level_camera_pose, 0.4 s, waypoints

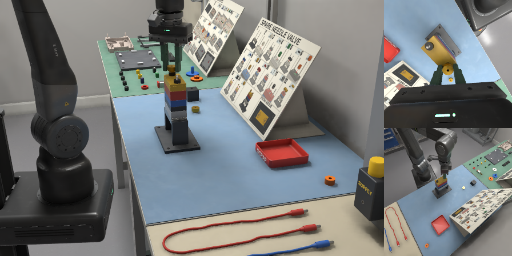R -61 390 1280, 0 100 -1, -93 1 36, 26. Base. Camera 598, -1 41 91, 100 1 0
R485598570500600499407501536026 B500500500

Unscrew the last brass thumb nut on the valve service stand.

R485597570501600499404500472021
